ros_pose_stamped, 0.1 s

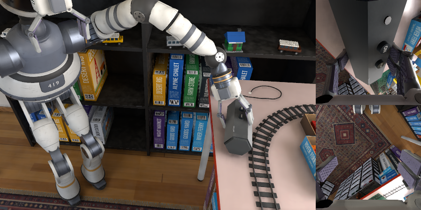R 281 16 349, 0 0 -100, 0 100 0, 120. L 629 415 67, 58 0 -81, 71 50 50, 76. Camera 930 -184 675, -58 48 -66, 63 77 0
right_pose: {position: {x: 0.2811, y: 0.0156, z: 0.3492}, orientation: {x: 0.000, y: -1.000, z: 0.000, w: 0.000}}
right_gripper: {position: 0.1200}
left_pose: {position: {x: 0.6286, y: 0.4150, z: 0.0673}, orientation: {x: 0.478, y: 0.824, z: 0.152, w: 0.265}}
left_gripper: {position: 0.0759}

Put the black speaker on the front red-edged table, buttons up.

right_pose: {position: {x: 0.2807, y: 0.0151, z: 0.3492}, orientation: {x: 0.000, y: -1.000, z: 0.000, w: 0.000}}
left_pose: {position: {x: 0.6268, y: 0.4163, z: 0.0638}, orientation: {x: 0.480, y: 0.823, z: 0.150, w: 0.265}}
left_gripper: {position: 0.0660}
